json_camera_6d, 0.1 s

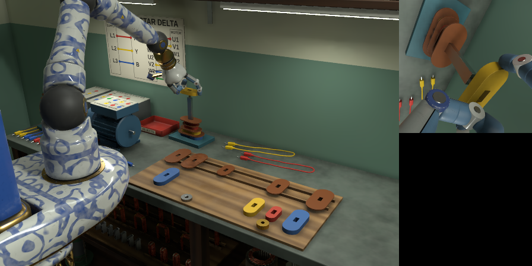R -56 -146 1605, 35 63 69, 55 -73 40, 74, tips 0 27 98, 45 24 147, -51 25 148. Base. Camera 693, -3 -92 -39
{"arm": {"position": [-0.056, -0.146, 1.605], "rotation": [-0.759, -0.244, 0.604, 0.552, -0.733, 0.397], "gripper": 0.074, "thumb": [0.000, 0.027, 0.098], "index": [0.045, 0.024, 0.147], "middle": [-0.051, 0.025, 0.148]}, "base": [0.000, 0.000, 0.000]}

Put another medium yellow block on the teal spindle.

{"arm": {"position": [-0.055, -0.133, 1.611], "rotation": [-0.759, -0.243, 0.604, 0.551, -0.734, 0.397], "gripper": 0.060, "thumb": [0.000, 0.027, 0.098], "index": [0.031, 0.020, 0.146], "middle": [-0.039, 0.023, 0.148]}, "base": [0.000, 0.000, 0.000]}
